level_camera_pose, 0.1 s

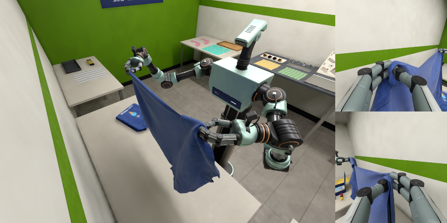R -190 364 719, -10 0 -99, -99 1 10, 0, tips 0 -5 146, 12 5 147, -12 4 147. L 109 353 310, -100 1 7, 7 0 100, 0, tips 0 7 146, 12 -6 148, -12 -6 147. Base. Camera 1895, 0 67 75, 100 0 0
R453591430490500401401501510000t500500500i500500500m500500500 L527588327400501507507500600000t500500500i500500500m500500500 B500500500

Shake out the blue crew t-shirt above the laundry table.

R443608423490500401401501510001t500530479i500474485m500476486 L518605320400500507507500600000t500467479i500525486m500525486
